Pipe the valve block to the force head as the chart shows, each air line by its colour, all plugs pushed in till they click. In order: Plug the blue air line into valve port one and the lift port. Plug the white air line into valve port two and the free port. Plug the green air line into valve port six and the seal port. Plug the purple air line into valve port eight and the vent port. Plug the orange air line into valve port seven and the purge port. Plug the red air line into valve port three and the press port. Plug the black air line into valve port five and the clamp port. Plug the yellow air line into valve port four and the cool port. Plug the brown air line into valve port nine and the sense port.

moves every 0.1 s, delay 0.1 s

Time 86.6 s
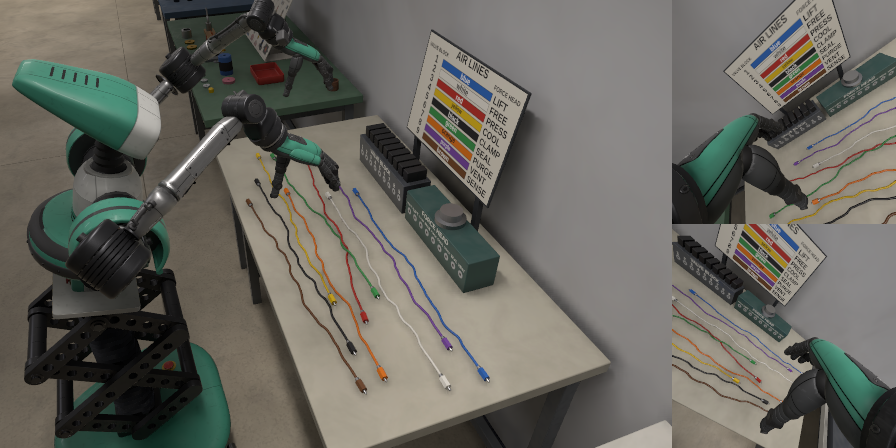C537 R480648479500600500592500538096t515488623i521606624m504606625r487607622l472604602e411634408 L479641582500600499408500462096t515512623i521394624m504394625r487393622l472396602e393639606

hold
Lm500502500
Li498500500m500519499r500511501l500502501
Li496500500m500544485r500542494l502524507
Li495500500m501555462r502564467l506554496
Lm502542456r503551448l507561468
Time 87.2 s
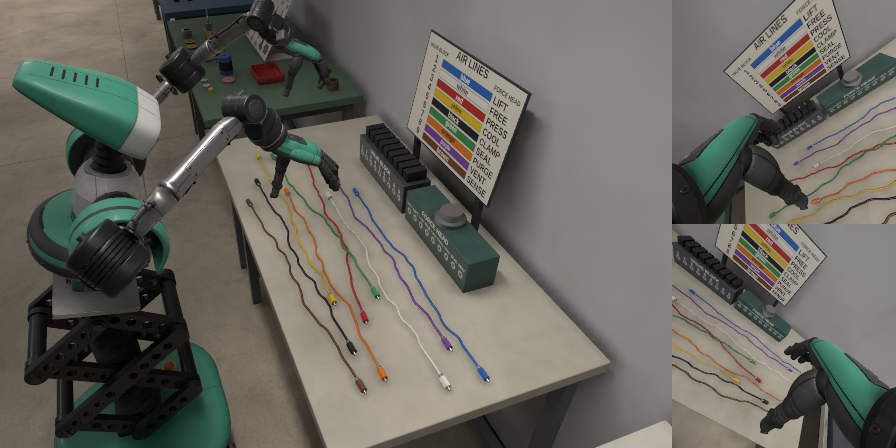C537 R480648479500600500592500538096t515488623i521606624m504606625r487607622l472604602e411634408 L479641582500600499408500462081t515512623i517394624m504438610r488437614l474422609e393639606

Li498500500m502518469r502524456l504538454
Lm501504487r501504479l502512463
Lm501501494l500500483
Lm500500495r500499495l501500494
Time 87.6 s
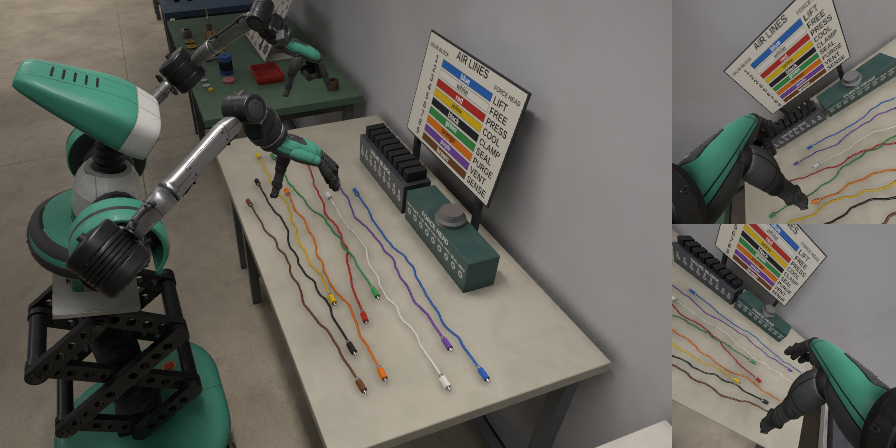C537 R480648479500600500592500538096t515488623i521606624m504606625r487607622l472604602e411634408 L479641582500600499408500462072t515512623i516395624m506456578r490461570l479461562e393639606

Rm500498500
Ri498500500m500481499r500489501l500498501 Lr500500498
Ri496500500m500456485r500458494l502476507 Lr500500499
Ri495500500m502445462r502437467l506446496
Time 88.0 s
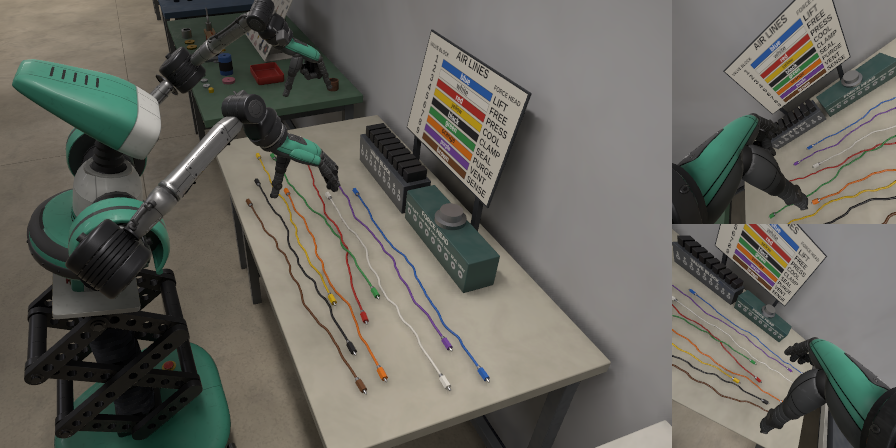C537 R480648479500600500592500538092t515488623i519606624m504584623r487591622l472598605e411634408 L479641582500600499408500462072t515512623i515395624m506456574r490460567l479461559e394639606

Rm502458456r503449447l507439468
Ri498500500m502482469r502476456l505461455
Rr501496479l501489465
Rm500499494l500501483
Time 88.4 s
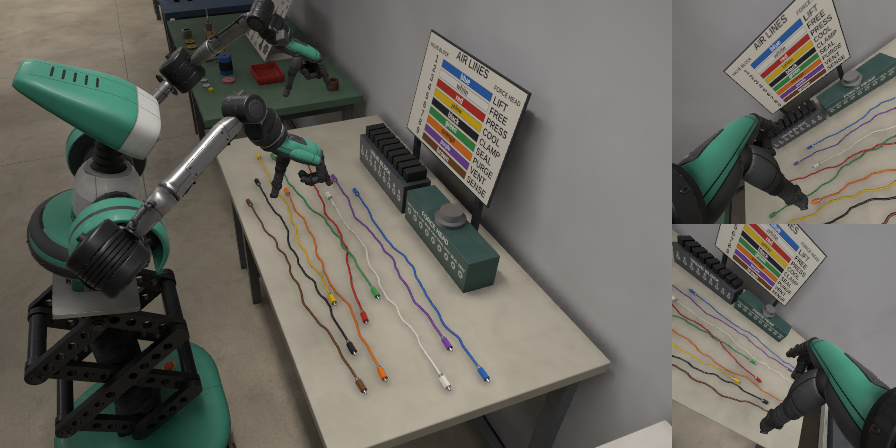C537 R480648479500600500592500538072t515488623i516605624m506544579r490539571l478538566e411634408 L479641582500600499408500462072t515512623i515395624m506456574r490460566l479461559e394639606

Rm500500495r500500498
R499497500r500501496l501500497 L499497500
R498492499e497492499 L498491499e504500498
R498485499500500499500r500500498e495483499 L497483499500500499500e505496496
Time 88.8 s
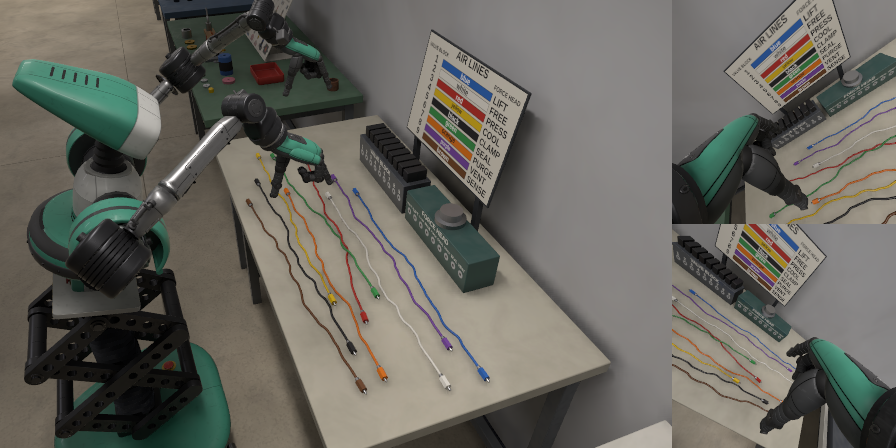C537 R480647479500600500592500538072t515488623i516605624m506544574r490540567l479539560e411633408 L479640582500600499408499462072t515512623i515395624m506456574r490460566l479461559e394639606

R498478499r500500499e493475499 L497477498e504490494
R497474499e494471501 L498474499e503486491
R498472500e493469502 L499472499e503482488
R500476500e494471501 L500475500501500500500e501482490
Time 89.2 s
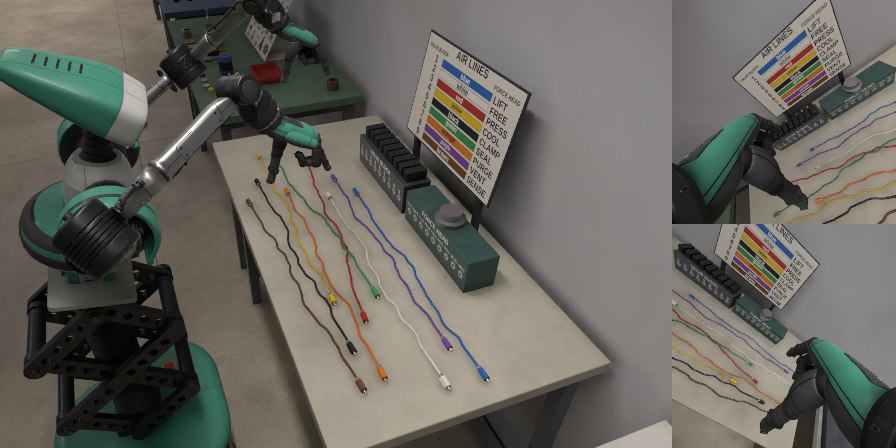C537 R479636479501600500592499538072t515488623i516605624m506544574r490540566l479539560e408621408 L478628581501600499408500462072t515512623i515394624m506456574r490460566l479461559e396633602

R501478500e495473501 L501478500e500482492
R500480500e495474500 L501480501e498482494
R500479500e495474500 L500480500e498482494
R500479500e495474500 L500479500e499482493
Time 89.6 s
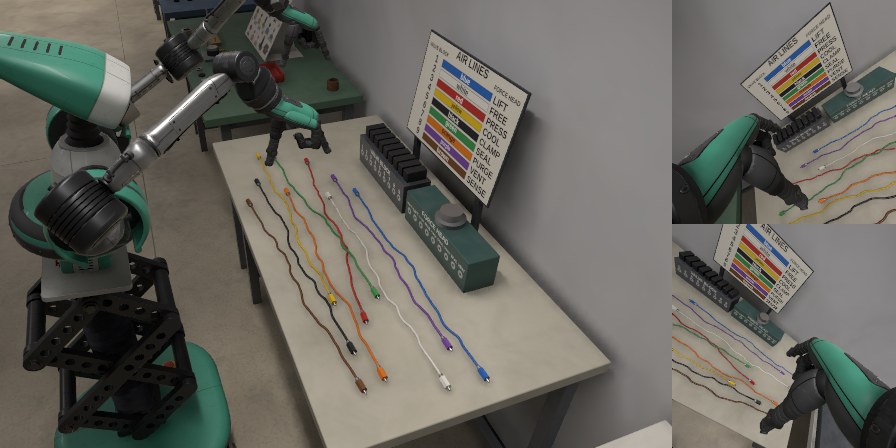C537 R479627478501600500592499538072t515488623i516605624m506544574r490540566l479539560e406610408 L478619582500600500408500462072t515512623i515394624m506456574r490460566l479461559e395625599

R500479501e496474501 L500478500e499481493
R500480501e496474501 L500479500e499481493
R501478500e496474501 L501479500e499481493
R501478500e496474501 L501479500e499481492
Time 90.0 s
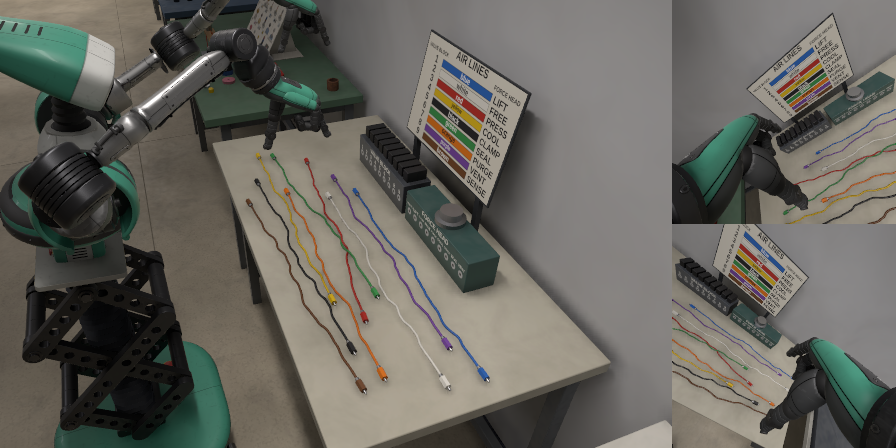C537 R479618479501600500592500538072t515488623i516605624m506544574r490540566l479539560e404598409 L478610582500600500408500462072t515512623i515394624m506456574r490460566l479461559e395617595

R501479500e497475501 L501480500e499482493
R500480500e498475501 L501480501e500482492
R501480501e498475501 L501479501e501482492
R501483501500500500500e498476501 L501483501e501485494
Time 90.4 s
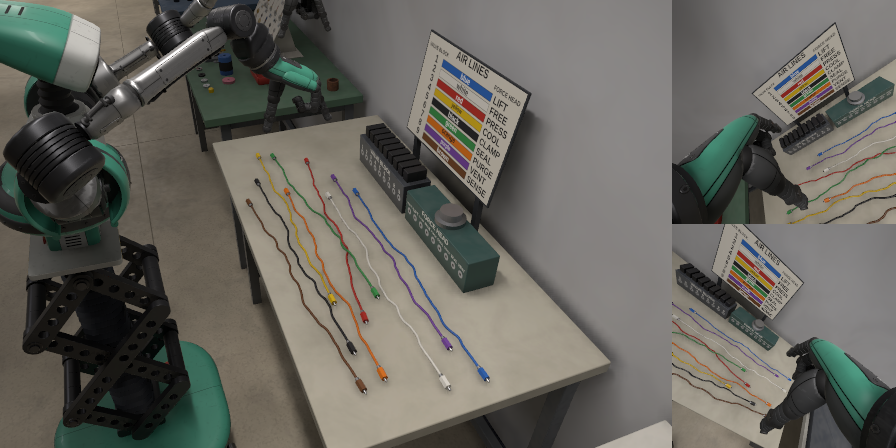C537 R480609479501600500592499538072t515488623i516605624m506544574r490540566l479539560e403588410 L479602582500600500408500462072t515512623i515394624m506456574r490460566l479461559e395609592

R501489501e499481500 L501489500500500500500e502491496
R501495500e500490500 L501496500e503498496
R501499500 L501500501
hold
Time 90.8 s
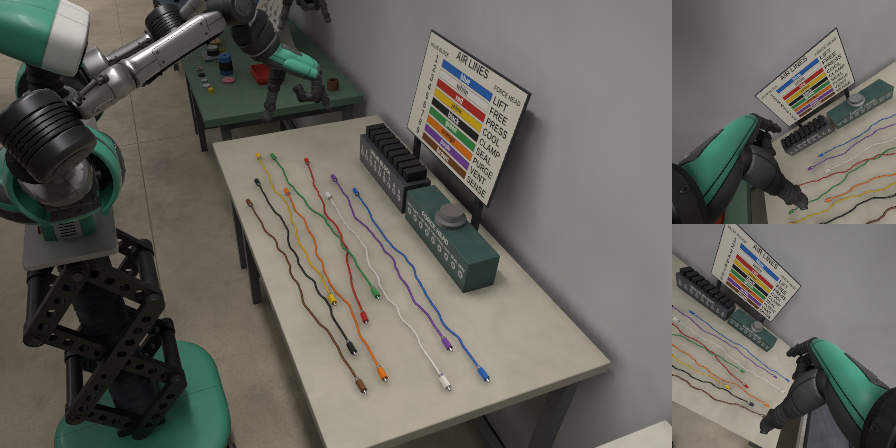C537 R480607479500600499592500538072t515488623i516605624m506544574r490540566l479539560e403583410 L479600582500600500408500462072t515512623i515394624m506456574r490460566l479461559e396607590

hold
hold
L499498499
B502500500
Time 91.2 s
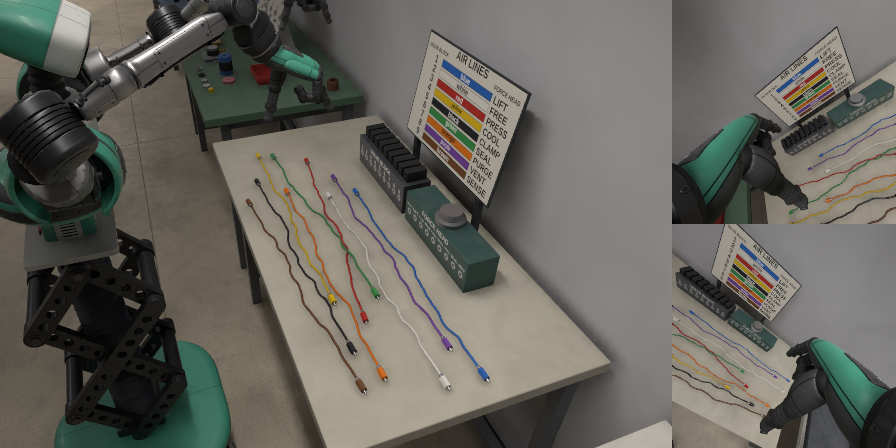C537 R480607479500600500592500538072t515488623i516605624m506544574r490540566l479539560e403583410 L479599582500600500408500462072t515512623i515394624m506456574r490460566l479461559e396607590

B507500499
B514500499
B521499498
R504501502500500501500 L504502502499500501500 B526499498
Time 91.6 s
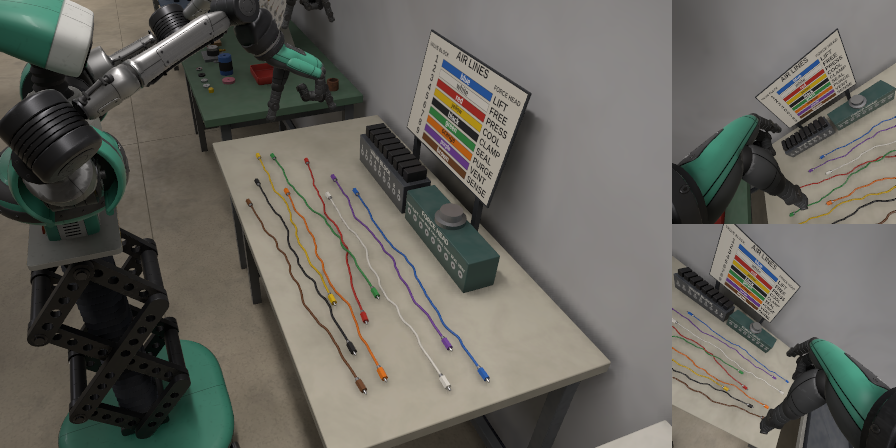C537 R484606480501600500593499538072t515488623i516605624m506544574r490540566l479539560e408583411 L484599583500600500408500462072t515512623i515394624m506456574r490460566l479461559e401607592

B531499497
B535499497
B538499497
B539499497
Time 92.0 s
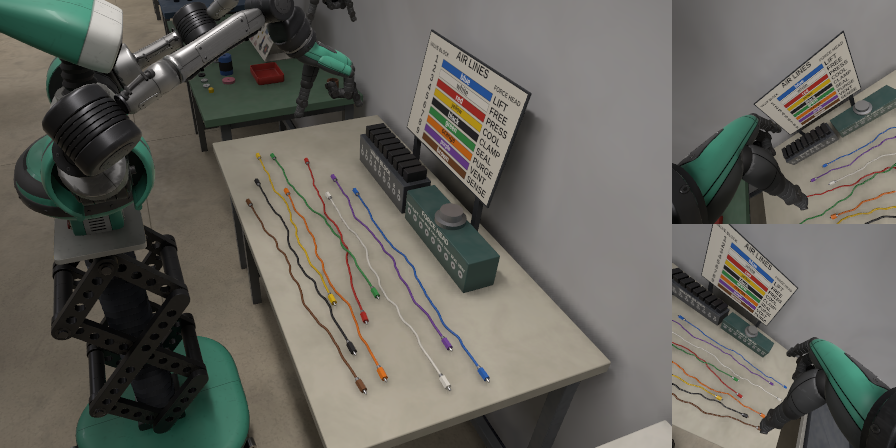C537 R498607484500600500593500537072t515488623i516605624m506544574r490540566l479539560e420583416 L498599587500600499407499463072t515512623i515394624m506456574r490460566l479461559e415607596

B540499497
B540499497
B538499497
B535499497
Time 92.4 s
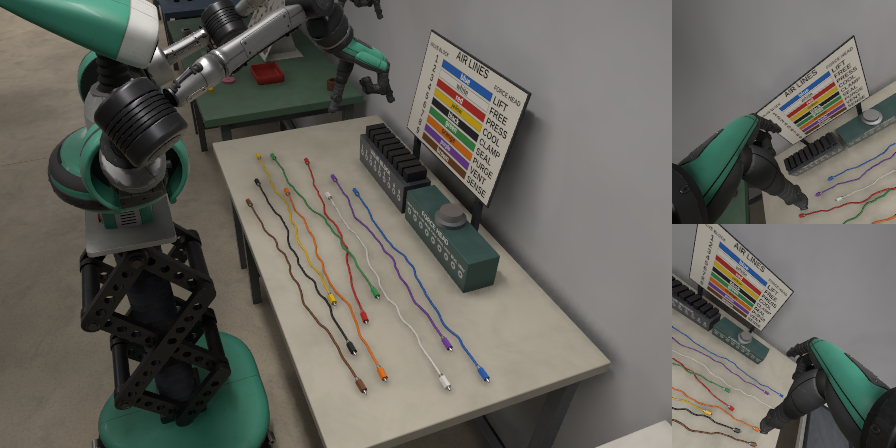C537 R512607488500600500593500536072t515488623i516605624m506544574r490540566l479539560e431583420 L513599591499600499407499464072t515512623i515394624m506456574r490460566l479461559e427607600

B531499497
B526499497
B521500498
B515500499
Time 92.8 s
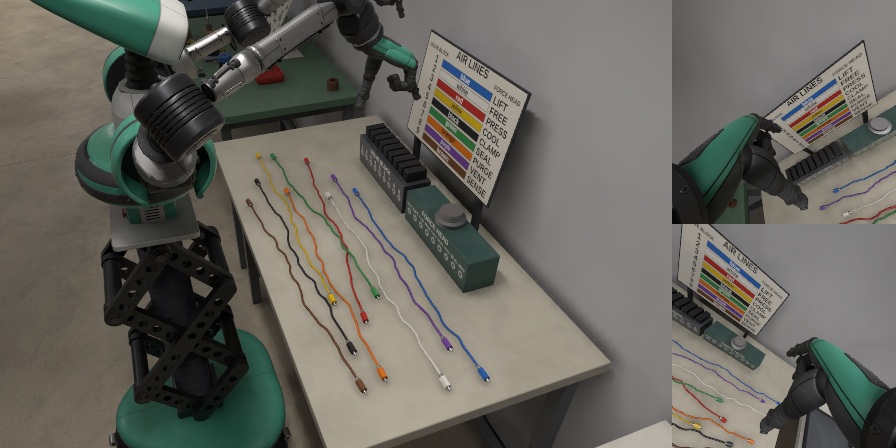C537 R523607491500600500593500535072t515488623i516605624m506544574r490540566l479539560e443583424 L525600594499600499407499464072t515512623i515394624m506456574r490460566l479461559e440607604

B508500499
hold
hold
hold
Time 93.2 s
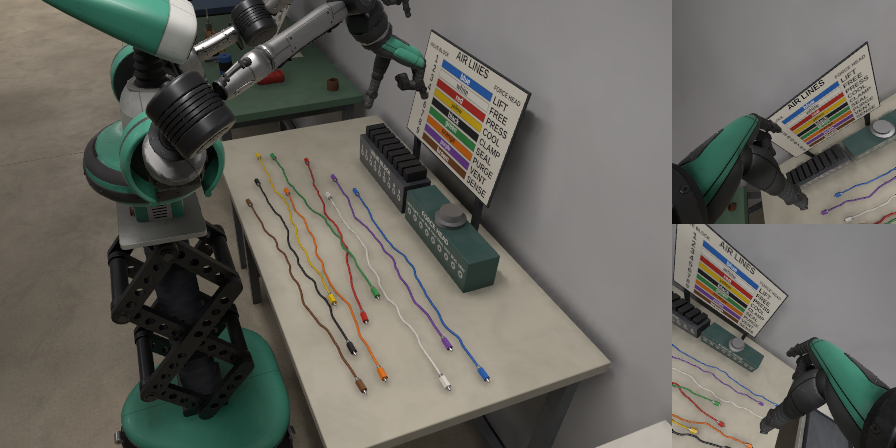C537 R526607492500600500594500535072t515488623i516605624m506544574r490540566l479539560e446583425 L528599595499600499407499465072t515512623i515394624m506456574r490460566l479461559e444607605

hold
hold
hold
hold
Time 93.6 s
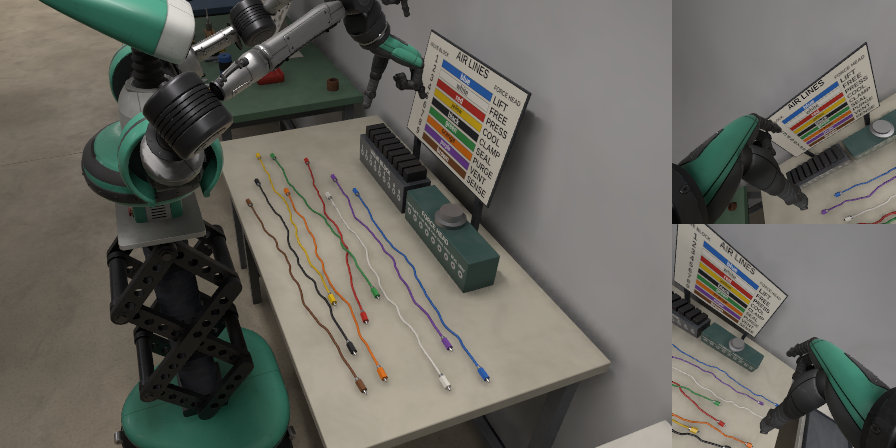C537 R526607492500600500594500535072t515488623i516605624m506544574r490540566l479539560e446583425 L528599595499600499407499464072t515512623i515394624m506456574r490460566l479461559e444607605

hold
hold
hold
R501501502502500500500
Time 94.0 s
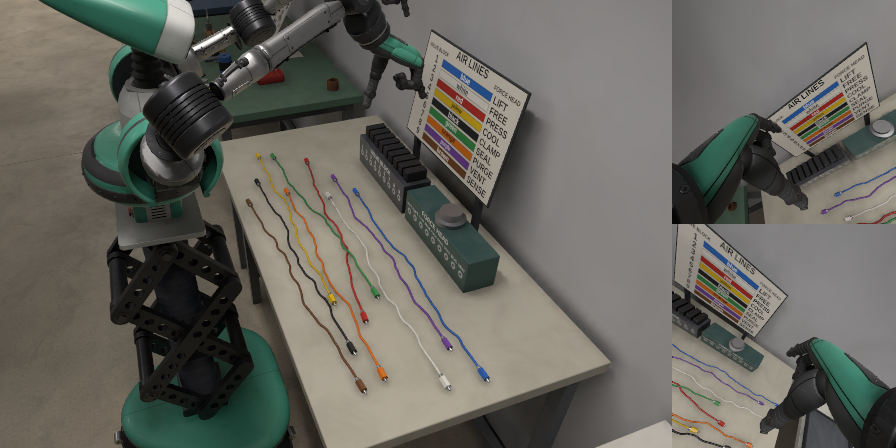C537 R525606492500600500594500535072t515488623i516605624m506544574r490540566l479539560e446583425 L528599595500600499407499464072t515512623i515394624m506456574r490460566l479461559e444607605

R501503506505500501500
R501504510509500501500
R501505514513500502500e501507494
R501505518518501503500e501508493
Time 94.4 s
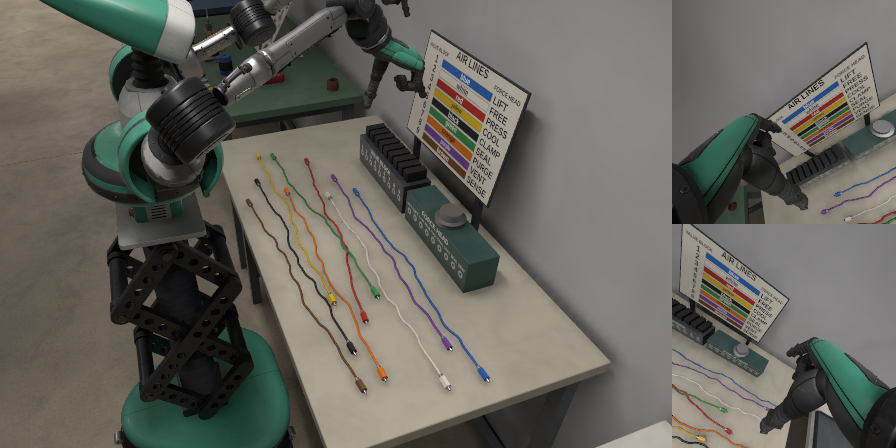C537 R526608496498599512594498535072t515488623i516605624m506544574r490540566l479539560e447585424 L528599595500600499407499464072t515512623i515394624m506456574r490460566l479461559e444607605

R501505522522502504500e502511492
R501503525526502505500e504515490
R501501527530503507500e504518488
R501497526534505509500e504520487
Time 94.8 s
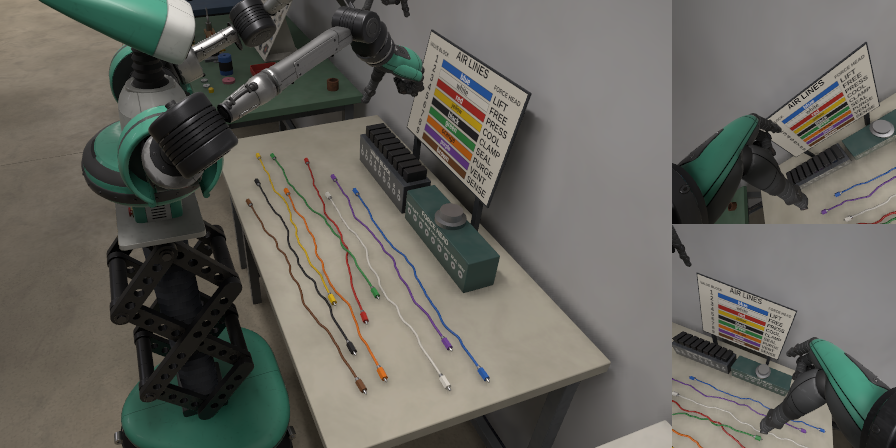C537 R526609508492588546595493531072t515488623i516605624m506544574r490540566l479539560e449590420 L528599595500600499407499464072t515512623i515394624m506456574r490460566l479461559e444607605

R501493525537506511500e504522487
R502488523540507513500e505525487
R504484518543508515500e505527487
R507481511546510519500e504528487
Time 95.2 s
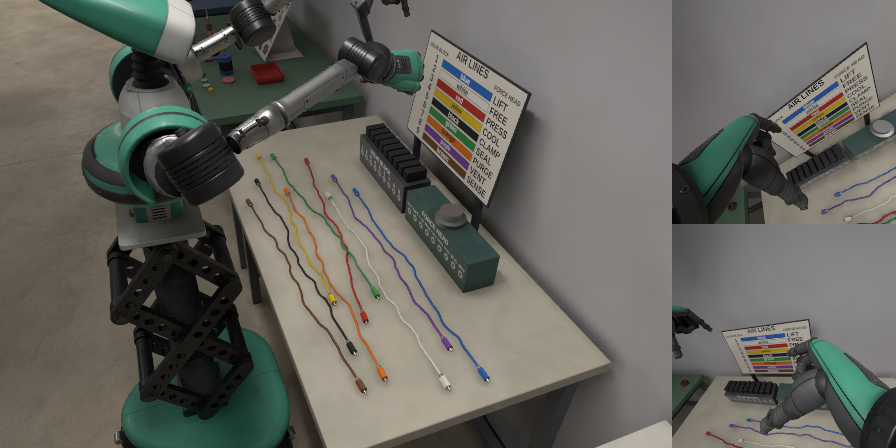C537 R526604519485555582598496520072t515488623i515605624m506544574r490540566l479539560e450597416 L528599595500600499407499465072t515512623i515394624m506456574r490460566l479461559e444607605

R511479503549512522500
R515481493550513524500
R520486482551513526500
R524494472551514529500
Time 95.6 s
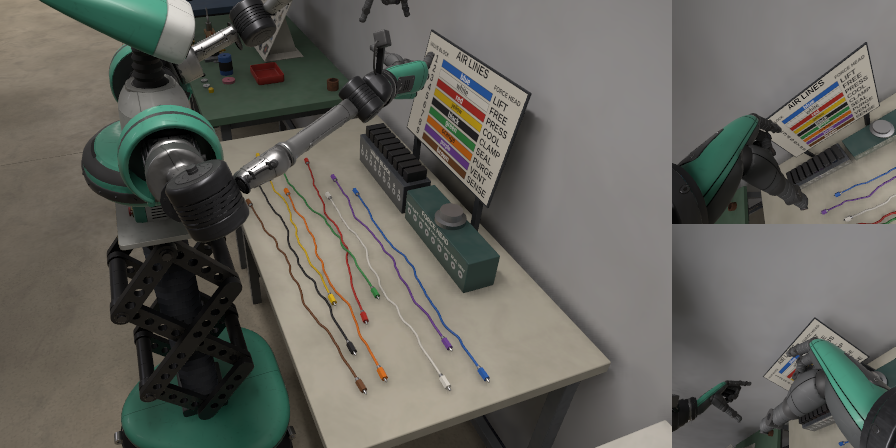C537 R532593519495485599598520508072t515488623i515605624m506544574r490540566l479539560e452609411 L528599595500600499407499464072t515512623i515394624m506456574r490460566l479461559e444607605

R527506463551516531500
R526518457551518532500
R524533454551519533500
R519549453549519534500e500540498
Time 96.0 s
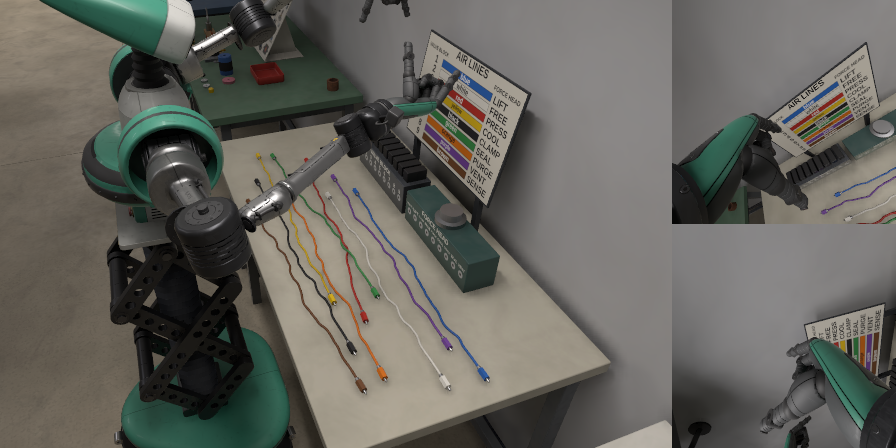C537 R546597500542427554579558517072t515488623i515605624m506544574r490540566l479539560e453627408 L528599595500600499407499465072t515512623i515394624m506456574r490460566l479461559e444607605

R512562455546520535500e499543501
R503575458544522536500e497541502 L500500500
R494583463547523538500e497537504
R491584468552522538500e497534505
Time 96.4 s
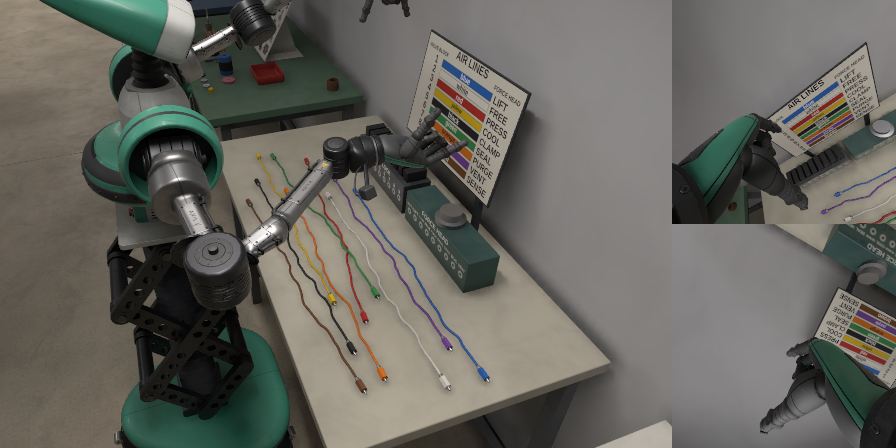C537 R551628480585448489551574544072t515488623i515605624m506544574r490540566l479539560e451644409 L528599595500600499407499465072t515512623i515394624m506456574r490460566l479461559e444607606

R492571475554520533500e498529507
R494556482552520527500e499522506
R494546488548520523500e500517506
R491542493545521522500e500515506
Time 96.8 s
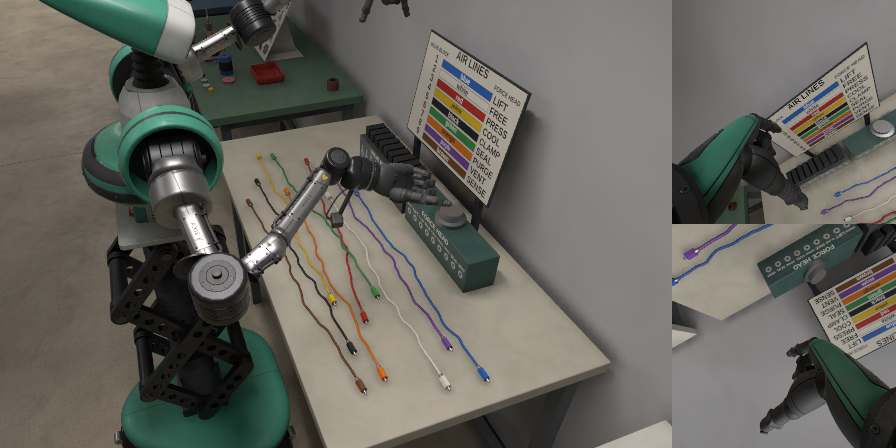C537 R548656470585512448541546578072t515488623i515606624m506544574r490540566l479539560e451655411 L528599595500600499407499464072t515512623i515394624m506456574r490460566l479461559e444607605

R489537498541521520500e500514506
R488531501537520519500e500513506
R487527504533519517500e500512505
R488521505530518516500e500510505
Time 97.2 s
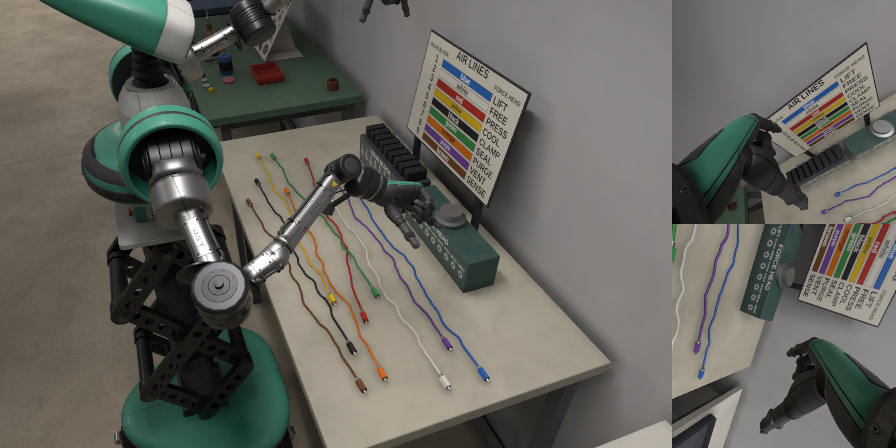C537 R542672470559563449556515582072t515488623i515606624m506544574r490540566l479539560e450660413 L528599595500600499407499464072t515512623i515394624m506456574r490460566l479461559e444607606

R489517507526517514500e501509505
R490513507522515513500e501508505
R490511507517512511500e501507504
R492508506514510509500e500505503
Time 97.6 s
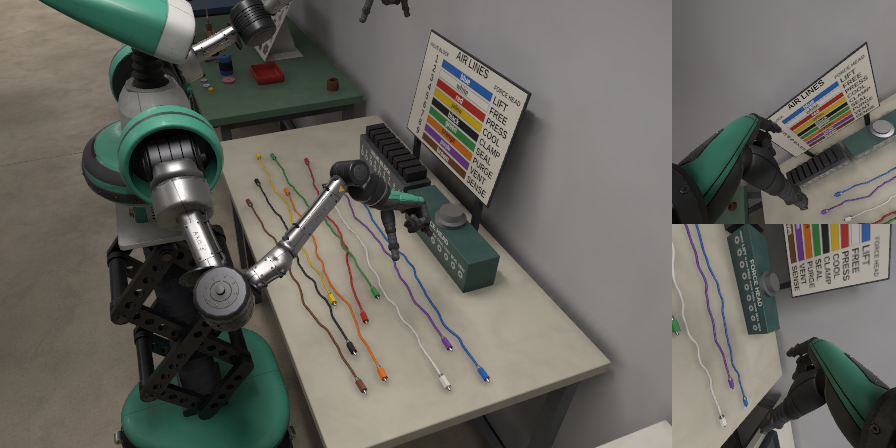C537 R537679474534587464571502571072t515488623i515606624m506544574r490540566l479539560e450664415 L528599595500600499407499464072t515512623i515394624m506456574r490460566l479461559e444607605

R494506505510508507500e500504502
R496503503507505505500e500502502
R498501502504502503500
hold
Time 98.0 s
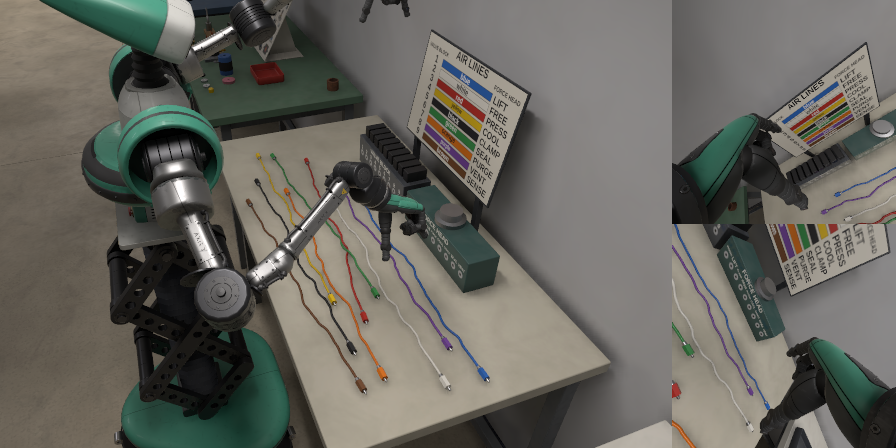C537 R535681476524593471576500565072t515488623i515606624m506544574r490540566l479539560e450665416 L528599595500600499407499464072t515512623i515394624m506456574r490460566l479461559e444607606

hold
R501502501t500501500i500499500 L497509505501501500500t500499500i500501500
R503505502t500506502i500494502 L495520510503502501500t500494502i500506502e493514522
R504507504499499499500t500511501i500489501 L492532517504504502500t500489501i500511501
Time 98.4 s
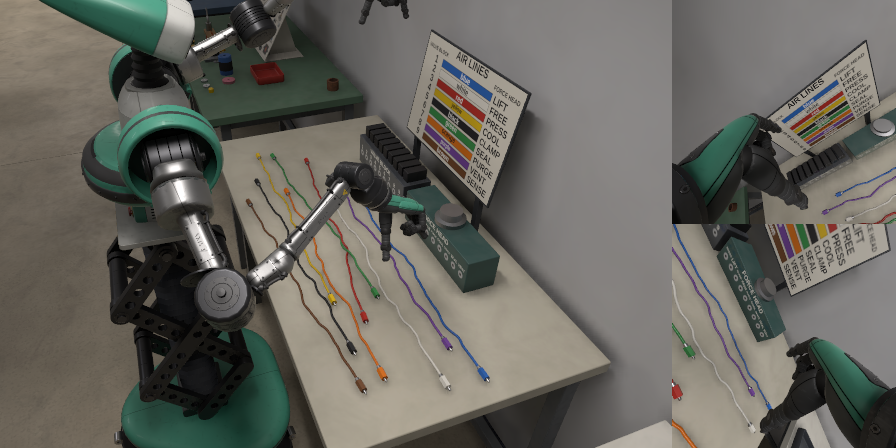C537 R535682476524593472576500565071t515489623i516604624m506544574r490540566l479539560e451665416 L527602596500600500406500465071t515511623i516396624m506456574r490460566l479461559e444608607

R506508505t500514500i500485498 L490540521505505502500t500486500i500515498
R507510506498499499500t500511498i500488496 L489546523505506502500t500488498i500512496
R508512506498499499500t500509493i500490489 L489547524506506502500t500491493i500510489
R509514506498498498500t500511487i500489484 L488548524506506502500t500490487i500511484
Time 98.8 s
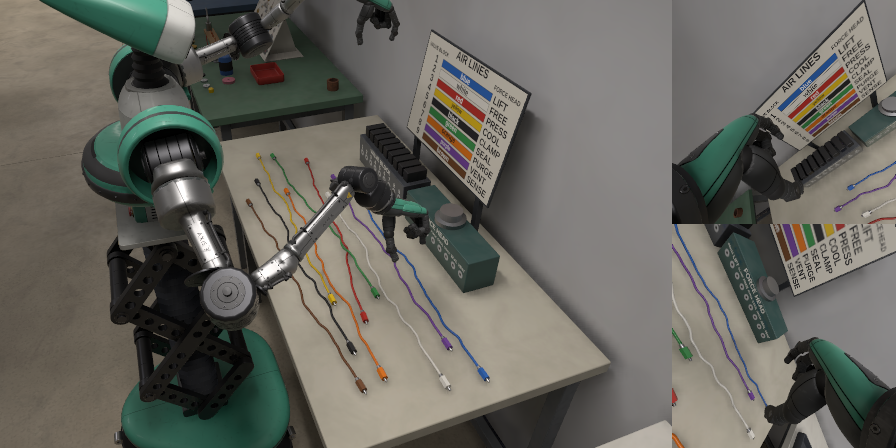C537 R538687478526592470575501566045t515505622i516586620m506544574r490540566l479539560e453667418 L522621606498600510404500473044t515494622i516414620m506456574r490460566l479461559e438624623

R511515507499498498500t501511485i501489487 L488548523506506502500t501490485i501511487
R511517508499498498500t501510488i501490493 L488548523506506502500t501490488i501510493e477527524
R512517509498498498500t501512494i501490499 L488547524506506502500t501488494i501510499e474524523
R511517508498498498500 L488547524506506502500t501490498
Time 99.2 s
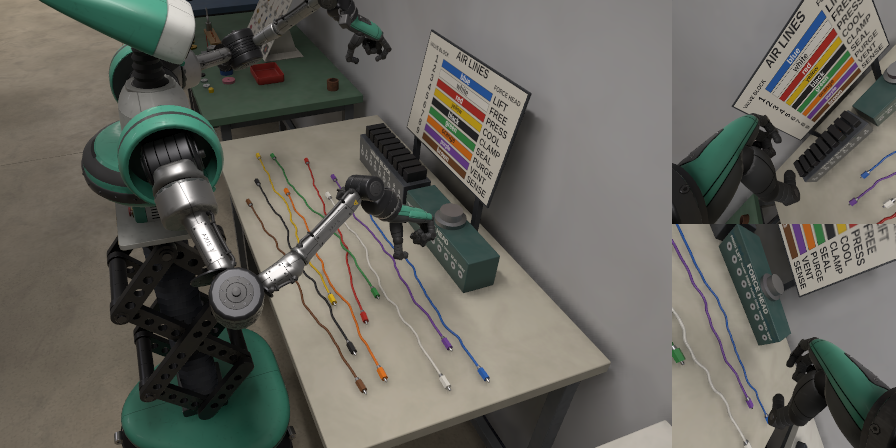C537 R543693481529590468573501568024t517519607i517572608m506544574r490540566l479539560e455670422 L517641617497598519402500482024t517481607i517428608m506456574r490460566l479461559e428636633

R511516508499498498500t501510500i501495500 L488548524506506502500t501490500i501505500
R512517508499498498500t500501500i500498499 L488548524506506501500t500499500
R512517508498498498500t500503498i501492497m500500498r500500498l500500498 L488547524506505500500t499497498i501508497m500500498r500500498l500499499
R511517508498498498500t500497500i500498500m501500500r500500499l500500499 L488547523506505500500t499503500i500502500m500501500r500500499l500499500
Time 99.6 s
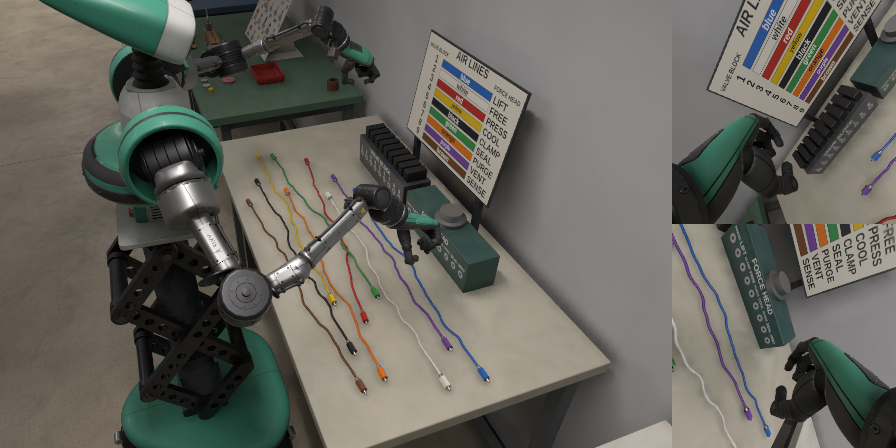C537 R549700485532589467571501570014t517526606i517566607m506544574r490540566l479539560e457673426 L512661627497596529401500490014t517474606i518434607m506456574r490460566l479461559e416645640

R511517509498498497500t500502500m500500501r500500501 L488548523507506501500t501497500m500500501l500500501
R511517509498498497500t501505499i501496499m500500501r500501500 L488548524507506500500t501496499i501503499m500500501l500500501
R511517508498498498500t501512496i502489495m500500497r500500497l500500498 L488548524506506500500t501489496i502510495m500500497r500499498l500500498
R511516507499498498500t500501500i500499500m499500500r499500500l500500501 L488548524506506500500t500500499i500501500m500499500r500500501l501500500
